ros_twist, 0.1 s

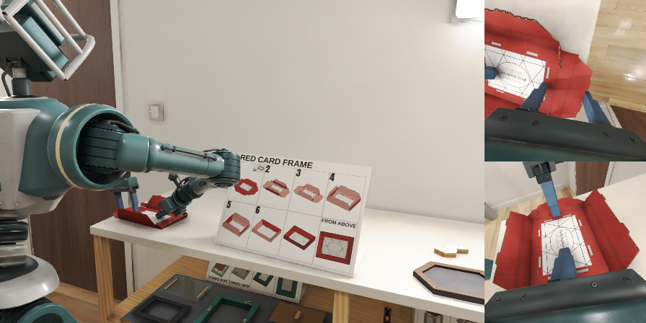R 489 27 817, 3 78 -62, 100 -3 1, 0. L 484 180 812, 0 -20 -98, -1 98 -20, 67. Base. Camera -461 -854 1287, 85 48 -21, 50 -87 1

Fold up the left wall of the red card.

right_twist: {linear: {x: 0.000, y: 0.000, z: 0.000}, angular: {x: 0.00, y: 0.00, z: 0.00}}
right_gripper: {position: 0.000}
left_twist: {linear: {x: 0.003, y: -0.003, z: 0.001}, angular: {x: 0.03, y: -0.02, z: 0.01}}
left_gripper: {position: 0.065}
cmd_vel: {linear: {x: 0.000, y: 0.000}, angular: {z: 0.00}}
